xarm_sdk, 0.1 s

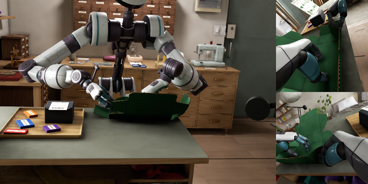R 625 -175 896, 22 80 -56, 96 -27 0, 0, tips 20 54 152, 29 64 155, 5 61 152. L 724 -19 883, 0 0 -100, -31 95 0, 55, tips 21 -20 153, 30 -96 155, 6 -96 155. Base. Camera 2173 -510 1361, -93 27 -24, 27 96 6
right.set_servo_cartesian([624.5, -174.9, 895.6, 179.9, -56.3, 74.4])
right.set_gripper_position(0)
right.move_thumb(19.7, 54.0, 151.8)
right.move_index(28.8, 64.2, 154.6)
right.move_middle(5.3, 61.0, 152.0)
left.set_servo_cartesian([723.5, -18.6, 883.1, -179.8, 0.2, -162.1])
left.set_gripper_position(393)
left.move_thumb(21.5, -20.2, 153.2)
left.move_index(29.8, -95.6, 154.5)
left.move_middle(5.8, -95.5, 154.5)
base.move(0.0, 0.0, 0.0)

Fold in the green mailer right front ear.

right.set_servo_cartesian([657.9, -157.9, 895.6, 179.9, -56.3, 76.9])
right.move_thumb(25.7, 84.3, 136.4)
right.move_index(28.8, 40.7, 143.2)
right.move_middle(6.1, 54.7, 149.0)
left.set_servo_cartesian([723.8, -18.1, 874.4, -179.1, 0.0, -162.1])
left.set_gripper_position(397)
left.move_thumb(21.3, -19.7, 153.2)
left.move_index(30.8, -95.7, 155.4)
left.move_middle(5.8, -95.7, 154.6)
base.move(0.1, 0.0, 0.0)
